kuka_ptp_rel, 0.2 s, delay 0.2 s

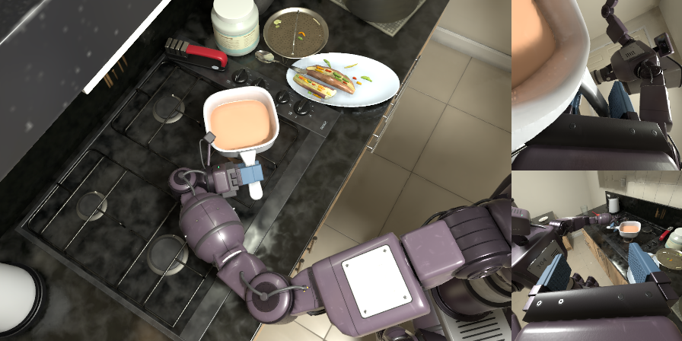R joints 65 40 -7 100 -48 80 -29, 504 -107 519, -34 93 -15, 94 34 -1, 94. L joints -4 68 6 73 -24 110 -45, 379 562 144, -2 -100 -1, -58 0 82, 44. Torso joints 275. Camera -48 628 1130, 40 -6 -92, -23 -97 -3

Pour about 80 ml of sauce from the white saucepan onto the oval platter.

L: PTP_REL {A1 0.63, A2 -1.02, A3 -0.93, A4 3.18, A5 -0.58, A6 -2.31, A7 0.65}
L: GRIP(34.8)
